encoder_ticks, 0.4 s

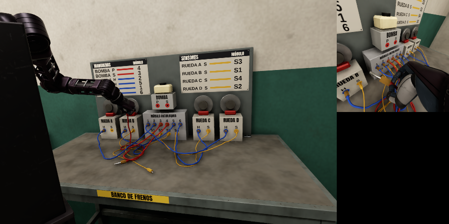R joints 60 13 127 123 -9 -71 -23, 162 -534 206, 52 -19 -84, -51 -85 -12, 0, tips 14 30 90, 16 46 91, 5 38 53, -8 35 47, -18 34 43. Torso joints 936. Base. Camera -701 -34 423, 72 -66 -22, -68 -73 -7
2728,2193,3489,3447,1947,1244,1788,0,14,30,90,16,46,91,5,38,53,-8,35,47,-18,34,43,936,0,0,2048

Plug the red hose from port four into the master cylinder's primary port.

2748,2270,3469,3384,1846,1336,1871,0,16,43,82,19,32,83,5,38,53,-8,35,47,-18,34,43,935,0,0,2048
